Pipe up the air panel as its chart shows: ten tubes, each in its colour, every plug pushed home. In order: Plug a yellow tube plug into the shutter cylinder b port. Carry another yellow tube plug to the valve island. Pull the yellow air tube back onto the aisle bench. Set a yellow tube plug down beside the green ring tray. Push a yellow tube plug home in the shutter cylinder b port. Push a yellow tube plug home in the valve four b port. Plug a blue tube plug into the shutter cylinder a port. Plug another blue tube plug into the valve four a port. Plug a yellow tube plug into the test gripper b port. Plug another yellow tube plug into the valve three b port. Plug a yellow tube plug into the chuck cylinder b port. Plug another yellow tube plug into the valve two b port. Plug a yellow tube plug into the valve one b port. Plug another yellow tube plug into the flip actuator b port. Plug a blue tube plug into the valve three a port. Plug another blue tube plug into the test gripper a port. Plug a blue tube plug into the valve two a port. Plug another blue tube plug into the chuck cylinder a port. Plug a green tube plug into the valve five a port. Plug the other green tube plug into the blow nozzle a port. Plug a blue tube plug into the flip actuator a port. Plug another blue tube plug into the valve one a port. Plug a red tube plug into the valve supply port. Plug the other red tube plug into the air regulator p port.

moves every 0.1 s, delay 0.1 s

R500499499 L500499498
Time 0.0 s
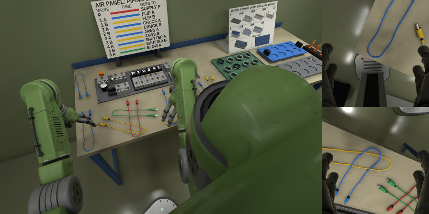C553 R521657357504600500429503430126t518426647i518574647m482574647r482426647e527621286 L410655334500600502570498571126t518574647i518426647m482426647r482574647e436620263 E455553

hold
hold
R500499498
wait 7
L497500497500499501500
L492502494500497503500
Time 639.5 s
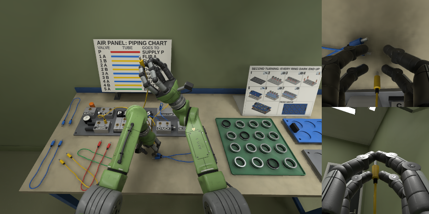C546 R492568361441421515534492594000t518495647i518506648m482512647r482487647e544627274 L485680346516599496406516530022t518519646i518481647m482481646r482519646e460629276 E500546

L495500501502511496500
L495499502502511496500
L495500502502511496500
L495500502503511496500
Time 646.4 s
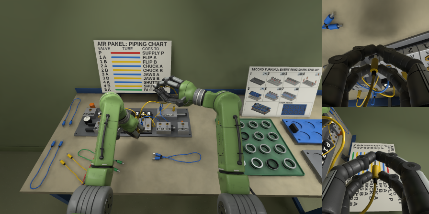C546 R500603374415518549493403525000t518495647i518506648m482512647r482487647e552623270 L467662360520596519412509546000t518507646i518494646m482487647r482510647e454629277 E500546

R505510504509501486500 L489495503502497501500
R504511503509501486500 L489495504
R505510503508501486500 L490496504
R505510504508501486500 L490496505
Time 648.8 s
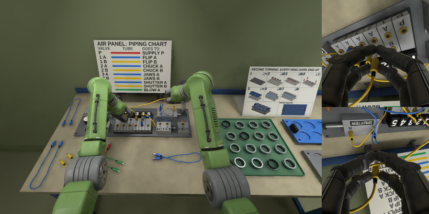C546 R515635391475580554403479485000t518495647i518506648m482512647r482487647e544616286 L452660382518596521410507544000t518507646i518494646m482487647r482510647e448620296 E500546

R506512508493496486500 L500502507
R506509508492495488500 L501501506
R505509507492496490500 L501502503
R505507505494497492500 L501501503
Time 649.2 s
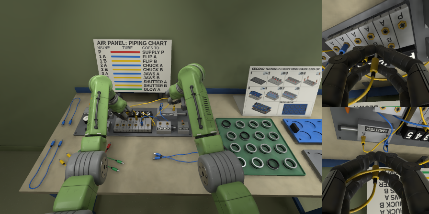C546 R518639394488589544402496480000t518495647i518506648m482512647r482487647e541610294 L452660385518596521410507544000t518507646i518494646m482487647r482510647e448619299 E500546

R504505503496497494500 L501501503
hold
hold
hold
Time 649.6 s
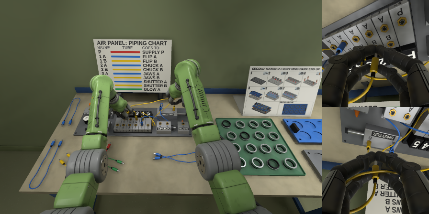C546 R520642396494593537403503476000t518495647i518506648m482512647r482487647e540606299 L452661387518596521410507543000t518507646i518494646m482487647r482510647e448618300 E500546

hold
hold
hold
L501499499
hold
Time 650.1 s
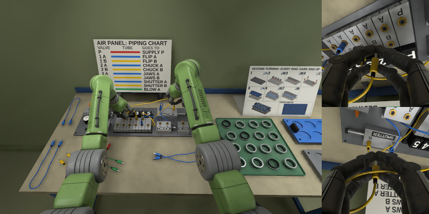C546 R520642396494593537403503476000t518495647i518506648m482512647r482487647e540606299 L452661387518596521410507543000t518507646i518494646m482487647r482510647e448618300 E500546

hold
hold
R496499500499499499500
R491498501498499499500
R485497502497498499500
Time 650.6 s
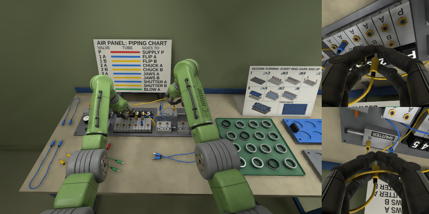C546 R518642396494593536403504475000t518495647i518506648m482512647r482487647e539606300 L452661387518596521410507543000t518507646i518494646m482487647r482510647e448618300 E500546

R481496502496497499500
R479496502496497499500
R479496502496498499500
R480496502496497499500
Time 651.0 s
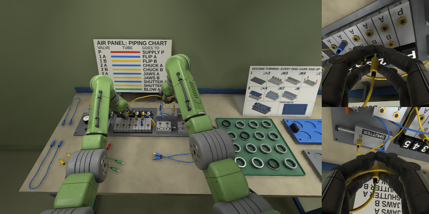C546 R510641397495595530404504472000t518495647i518506648m482512647r482487647e534599305 L452661387518596521410507543000t518507646i518494646m482487647r482510647e448618300 E500546

R480496502496497499500
R481496501496497499500
R481496501496497499500
R481496502497497499500
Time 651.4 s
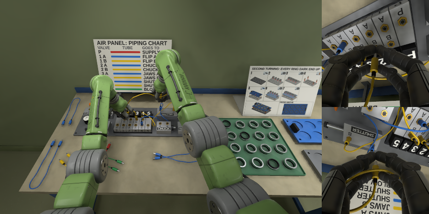C546 R502640398495597524405504468000t518495647i518506648m482512647r482487647e531593309 L452661387518596521410507543000t518507646i518494646m482487647r482510647e448618300 E500546

R482496502497498498500
R485497501497498499500
R490497500e493491509 Le500498502
R495498499499499500500
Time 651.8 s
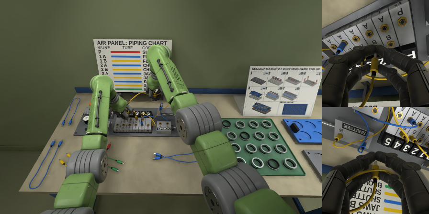C546 R495639400497598519407504464000t518495647i518506648m482512647r482487647e526585314 L452661387518596521410507543000t518507646i518494646m482487647r482510647e449618299 E500546

hold
hold
hold
hold
hold
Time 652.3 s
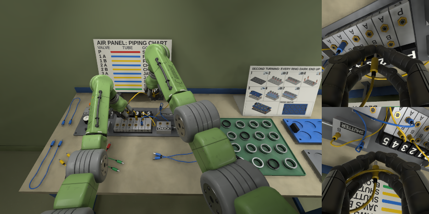C546 R494638400497598519407504464000t518495647i518506648m482512647r482487647e525584315 L452661387518596521410507543000t518507646i518494646m482487647r482510647e448618299 E500546

R502499497
hold
hold
hold
L502503500504499499500
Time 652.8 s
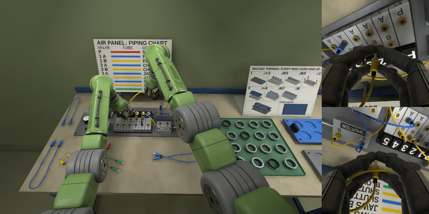C546 R494638400497598519407504464000t518495647i518506648m482512647r482487647e525584315 L452661387518596521410507543000t518507646i518494646m482487647r482510647e448618299 E500546

L503507502507499498500
L503510502507499498500
L502509502505500499500
L502511501
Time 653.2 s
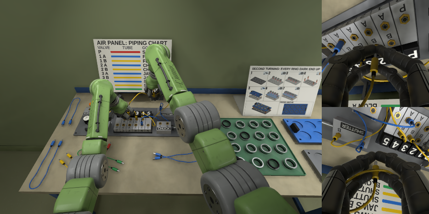C546 R494638400497598519407504464000t518495647i518506648m482512647r482487647e525584315 L453664388520594528410506543000t518507646i518494646m482487647r482510647e448622296 E500546

L501510500501500500500
L501506499
hold
hold
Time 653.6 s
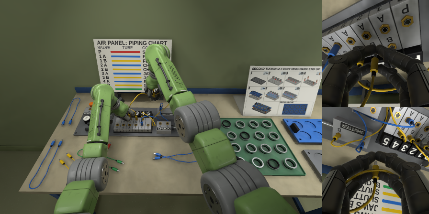C546 R494638400497598519407504464000t518495647i518506648m482512647r482487647e525584315 L453668389520593530410505543000t518507646i518494646m482487647r482510647e448624295 E500546

hold
L502501500
L502503501
L502504501
L501503500
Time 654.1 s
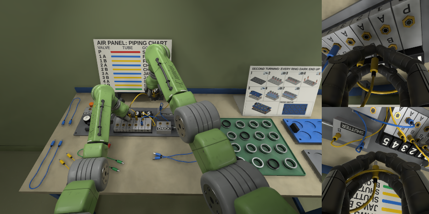C546 R494638400497598519407504464000t518495647i518506648m482512647r482487647e525584315 L454669389520593530410505543000t518507646i518494646m482487647r482510647e449624296 E500546

L501503499
L501503498
L501504498
L501504499
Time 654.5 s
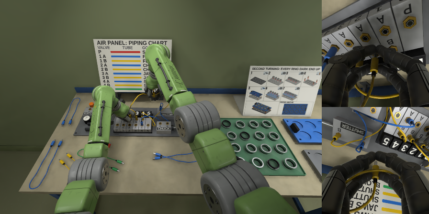C546 R494638400497598519407504464000t518495647i518506648m482512647r482487647e525584315 L454670389520593530410505543000t518507646i518494646m482487647r482510647e449625296 E500546

hold
hold
hold
L501503498
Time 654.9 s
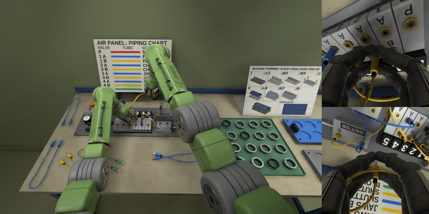C546 R494638400497598519407504464000t518495647i518506648m482512647r482487647e525584315 L454671390520593530410505543000t518507646i518494646m482487646r482510647e449625296 E500546

L500504497
hold
hold
hold
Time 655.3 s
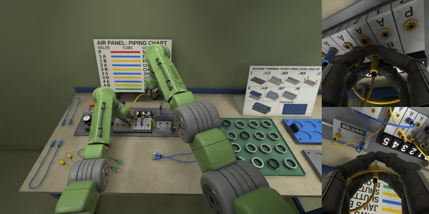C546 R494638400497598519407504464000t518495647i518506648m482512647r482487647e525584315 L454672390520593531410505543000t518507646i518494646m482487646r482510647e449625295 E500546

hold
L501500498
L501499498i500505498
Lt500499499i500501499m500505498r500495498
